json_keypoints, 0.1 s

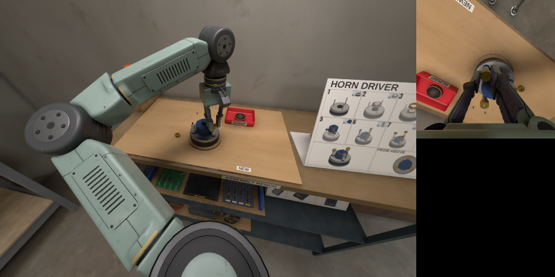R 638 -14 118, 0 -1 -100, -37 93 -1, 20. Base. Camera 237 1 437, 71 1 -70, 2 -100 0
{"arm": {"points": [637.3, -12.7, 238.3, 645.0, -32.3, 118.5, 630.2, 4.9, 118.2]}, "base": [0.0, 0.0, 0.000]}

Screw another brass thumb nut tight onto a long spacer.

{"arm": {"points": [637.7, -12.6, 235.3, 636.1, -27.8, 115.3, 639.2, 2.6, 115.4]}, "base": [0.0, -0.1, 0.000]}
